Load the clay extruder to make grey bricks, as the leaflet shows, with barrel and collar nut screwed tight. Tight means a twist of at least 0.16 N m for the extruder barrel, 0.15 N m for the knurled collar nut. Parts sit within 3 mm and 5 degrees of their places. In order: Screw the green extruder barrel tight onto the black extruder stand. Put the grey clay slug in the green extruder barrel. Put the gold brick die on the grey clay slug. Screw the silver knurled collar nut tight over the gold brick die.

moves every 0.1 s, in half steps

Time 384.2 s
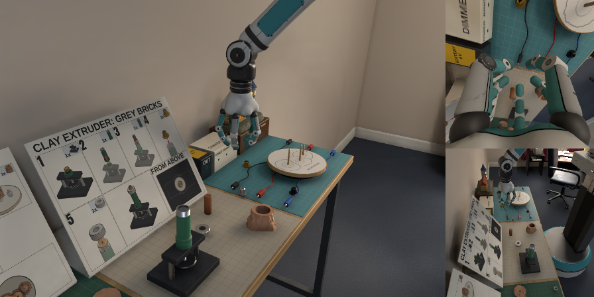C525 R513613510500600500535500406043t500470646i529491646m517524646r483524646l472491646e585483485

R530514587502496500500
R528516587500496500500
R528522587500496500500
R527532579
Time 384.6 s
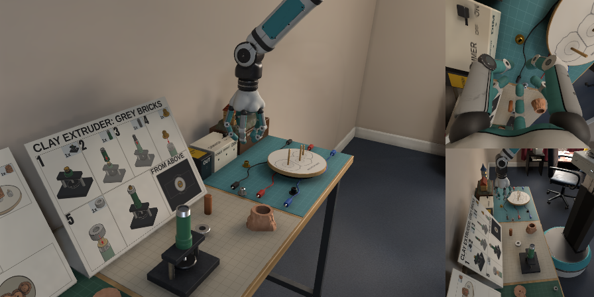C525 R520618532500600500538499408043t500470646i529491646m517524646r483524646l472491646e587488496

R519544553502498500500
R508552527
R503546508
R502534500
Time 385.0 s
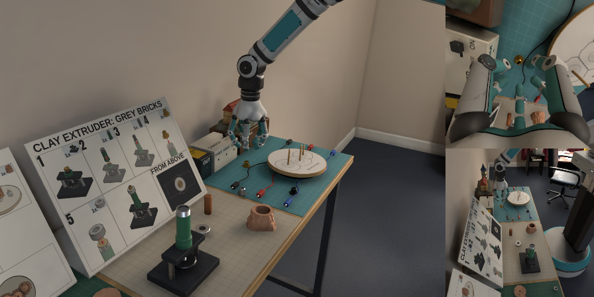C525 R522629540501600500539500408043t500470646i529491646m517524646r483524646l472491646e586497501

R503516496
hold
hold
R502498500
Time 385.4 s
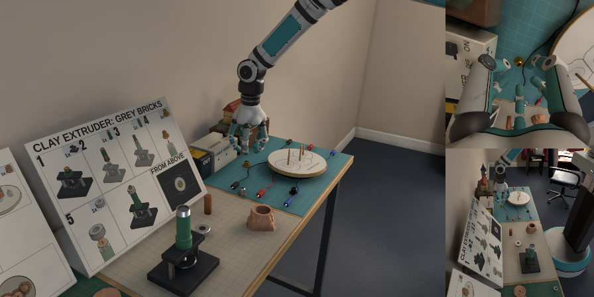C525 R522631540500600500539500408043t500470646i529491646m517524646r483524646l472491646e586498501

Rt500501500i499500500m499499500r501499500l501501500
R502502500t500504500i496501500m497497500r503496500l504502500
R502508498
R500514498t500504500i496501500m497496500r503496500l505501500
R500516498t500504500i496502500m498496500r502497500l504501500
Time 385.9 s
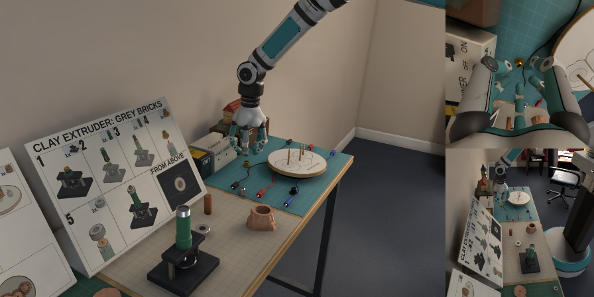C525 R522633539500600500539500408035t500474646i525492646m515521646r485520647l476492647e586500501

R500520500t500500501i499500500m500499500r501499500l501500500
R500524500t500503499i494502498m497495498r504495498l506502498
R502526500t500501500i499500500m499499500r501499500l501500500
R502524500500500502500i499500499m499499499r501499499l502500499
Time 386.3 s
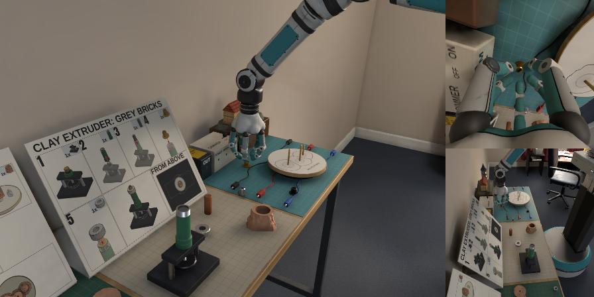C525 R522638539501600500539500408028t500477646i522493646m513517646r488517646l479493646e584504501

R502522500t500504499i495502498m497496498r503496498l505501498
R502518500t500499500i501500500m500501500r500500501l499500500
R502512500t500502499i497501499m498498499r502497499l503501499
R502508498t500499501i502499502m502502502r498503502l497499502
